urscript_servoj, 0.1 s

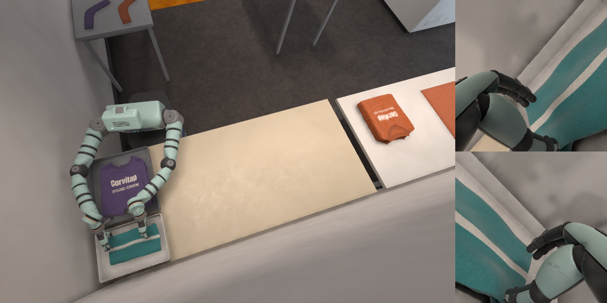R joints 114 45 -78 46 93 -60 44, 836 -180 82, 17 2 -99, 98 9 17, 54, tips 13 7 105, 18 73 106, 3 72 105. L joints 109 18 -43 41 55 -89 73, 803 17 82, 17 2 -99, -98 -11 -17, 54, tips 13 -5 105, 18 -70 105, 4 -73 105. Torso joints 75. Base. Camera 866 449 1430, -34 7 -94, 14 99 3
servoj([1.9919, 0.7820, -1.3597, 0.8077, 1.6242, -1.0438, 0.7681]) # right
rq_move(86) # right
set_thumb([0.013, 0.007, 0.105]) # right
set_index([0.018, 0.073, 0.106]) # right
set_middle([0.003, 0.072, 0.105]) # right
servoj([1.9100, 0.3075, -0.7526, 0.7206, 0.9637, -1.5459, 1.2808]) # left
rq_move(84) # left
set_thumb([0.013, -0.005, 0.105]) # left
set_index([0.018, -0.070, 0.105]) # left
set_middle([0.004, -0.073, 0.105]) # left
set_torso([0.075])
set_base([0.000, 0.000, 0.0000])

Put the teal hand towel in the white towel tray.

servoj([1.9839, 0.7799, -1.3614, 0.8086, 1.6191, -1.0407, 0.7663]) # right
rq_move(113) # right
set_thumb([0.013, 0.011, 0.105]) # right
set_index([0.018, 0.065, 0.106]) # right
set_middle([0.003, 0.067, 0.105]) # right
servoj([1.9035, 0.3064, -0.7506, 0.7180, 0.9650, -1.5411, 1.2787]) # left
rq_move(111) # left
set_thumb([0.013, -0.010, 0.105]) # left
set_index([0.018, -0.065, 0.105]) # left
set_middle([0.004, -0.068, 0.105]) # left
